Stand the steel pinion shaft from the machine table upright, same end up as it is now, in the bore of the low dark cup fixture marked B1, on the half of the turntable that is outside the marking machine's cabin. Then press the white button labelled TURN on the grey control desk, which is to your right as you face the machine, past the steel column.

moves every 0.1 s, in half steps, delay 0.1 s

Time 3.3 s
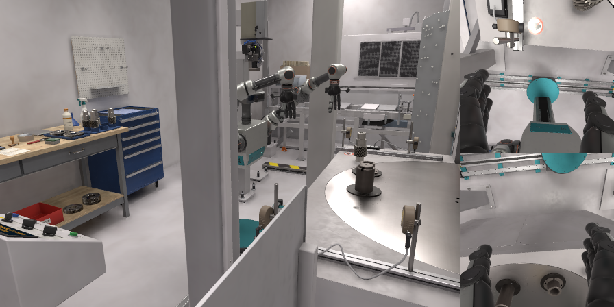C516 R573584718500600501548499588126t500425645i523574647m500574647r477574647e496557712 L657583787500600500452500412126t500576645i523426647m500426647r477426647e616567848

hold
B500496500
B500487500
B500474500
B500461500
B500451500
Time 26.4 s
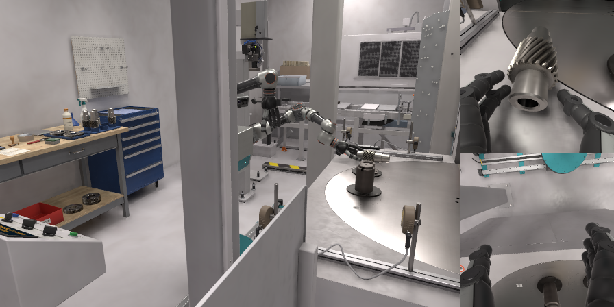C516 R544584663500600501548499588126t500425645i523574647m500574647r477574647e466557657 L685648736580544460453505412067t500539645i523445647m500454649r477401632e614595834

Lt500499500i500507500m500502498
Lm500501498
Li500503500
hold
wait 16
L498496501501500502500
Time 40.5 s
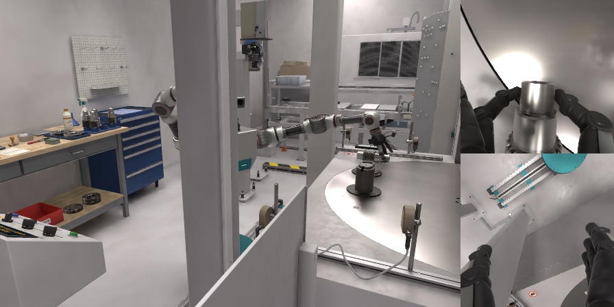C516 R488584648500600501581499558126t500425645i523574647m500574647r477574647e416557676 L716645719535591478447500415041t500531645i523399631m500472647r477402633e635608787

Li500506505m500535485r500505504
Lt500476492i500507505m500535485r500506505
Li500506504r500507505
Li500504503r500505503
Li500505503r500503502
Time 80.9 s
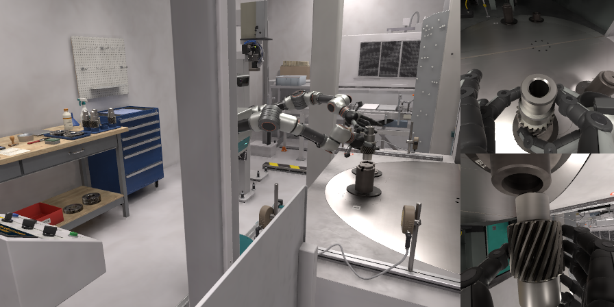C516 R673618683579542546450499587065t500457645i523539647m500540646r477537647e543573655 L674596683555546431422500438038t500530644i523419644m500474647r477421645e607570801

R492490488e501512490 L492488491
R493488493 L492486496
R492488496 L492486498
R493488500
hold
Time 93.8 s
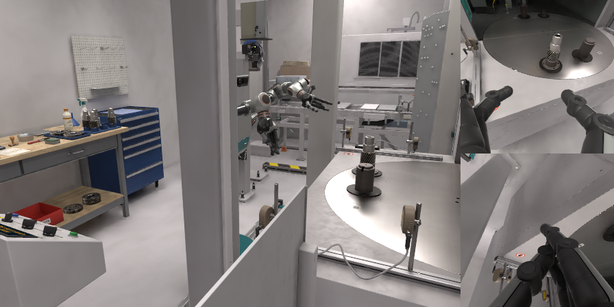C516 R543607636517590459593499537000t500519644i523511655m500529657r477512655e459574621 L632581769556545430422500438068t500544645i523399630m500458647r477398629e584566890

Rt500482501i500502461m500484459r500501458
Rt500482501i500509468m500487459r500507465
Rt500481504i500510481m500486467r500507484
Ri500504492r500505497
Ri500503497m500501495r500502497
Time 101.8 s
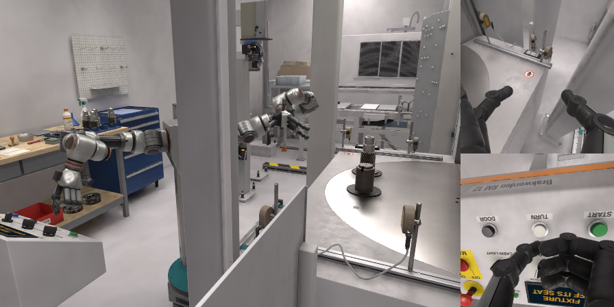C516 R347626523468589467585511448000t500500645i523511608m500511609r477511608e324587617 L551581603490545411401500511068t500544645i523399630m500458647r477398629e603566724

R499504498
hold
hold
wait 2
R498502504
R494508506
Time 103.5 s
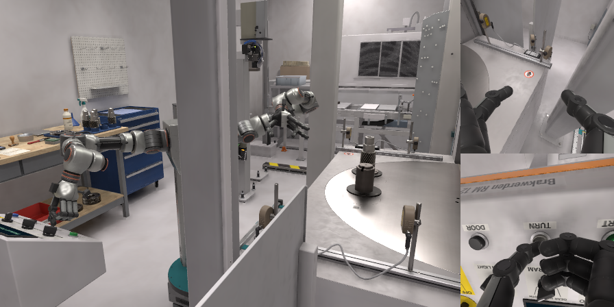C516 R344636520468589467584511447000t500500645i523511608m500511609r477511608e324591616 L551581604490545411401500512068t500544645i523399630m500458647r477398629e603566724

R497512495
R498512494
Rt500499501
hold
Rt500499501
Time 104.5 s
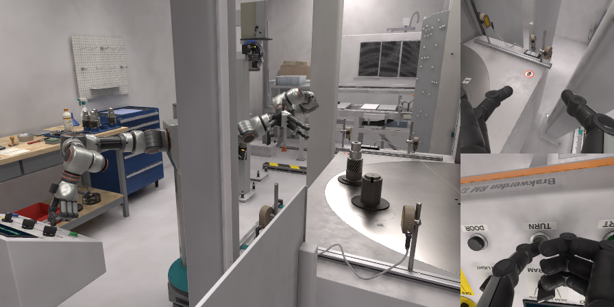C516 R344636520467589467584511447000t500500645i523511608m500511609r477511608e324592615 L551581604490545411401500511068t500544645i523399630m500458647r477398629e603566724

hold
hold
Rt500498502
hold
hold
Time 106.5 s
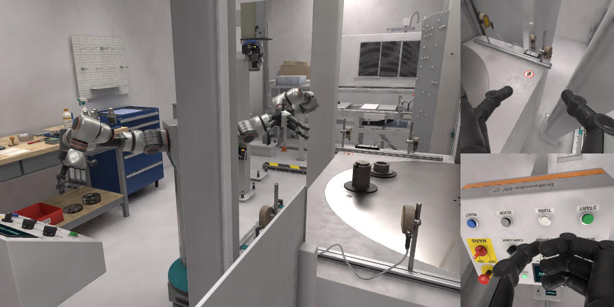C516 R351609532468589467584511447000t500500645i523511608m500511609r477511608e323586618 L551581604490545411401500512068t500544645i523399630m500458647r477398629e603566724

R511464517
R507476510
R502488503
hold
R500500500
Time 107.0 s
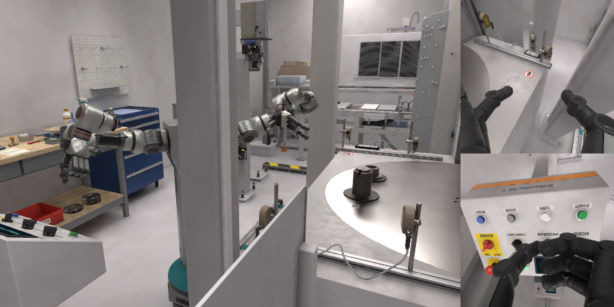C516 R353602536468589467584511447000t500500645i523511608m500511609r477511608e324584618 L551581604490545411401500511068t500544645i523399630m500458647r477398629e603566724

hold
hold
hold
Rt500498501i500500503m500500502r500501503
Rt500483505i500506517m500506516r500507517
Rt500458507i500527535m500528534r500528535
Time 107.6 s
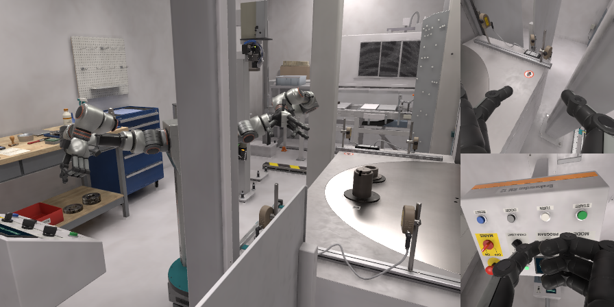C516 R353602536468589467584511447000t500499646i523512610m500512610r477511610e324583618 L551581604490545411401500511068t500544645i523399630m500458647r477398629e603566724

Rt500443504i500552535m500552535r500552535
Rt500441496i500554520m500555520r500554520
Rt500457492i500537504
Rt500474492
Rm500505499r500506499
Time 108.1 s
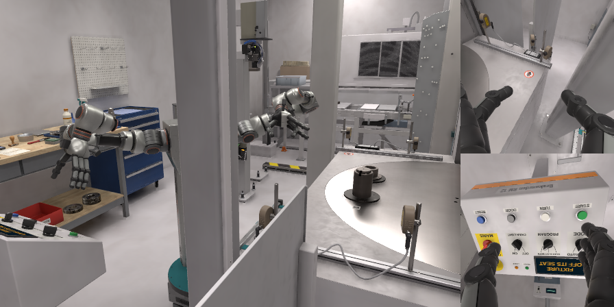C516 R353602536468589467584511447121t500432648i523571647m500571647r477570647e324583618 L551581604490545411401500512068t500544645i523399630m500458647r477398629e603566724

Rt500495498i500502500
Ri500501500
hold
hold
hold
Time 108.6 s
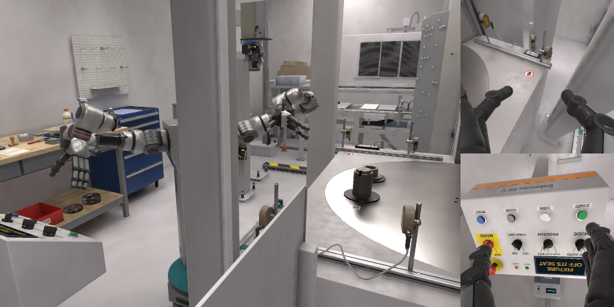C516 R353602536468589467584511447126t500424645i523574647m500574646r477575647e324583618 L551581604490545411401500511068t500544645i523399630m500458647r477398629e603566724

hold
hold
hold
hold
hold
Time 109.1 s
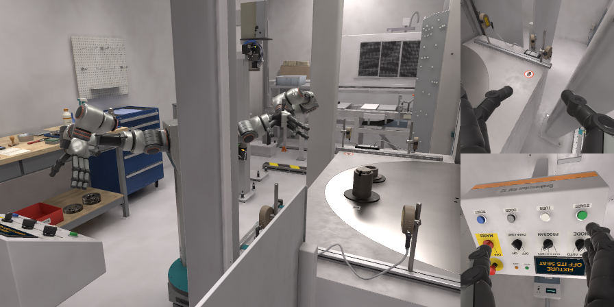C516 R353602536468589467584511447126t500424645i523574647m500574646r477575647e324583618 L551581604490545411401500511068t500544645i523399630m500458647r477398629e603566724

hold
hold
hold
hold
hold
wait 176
done
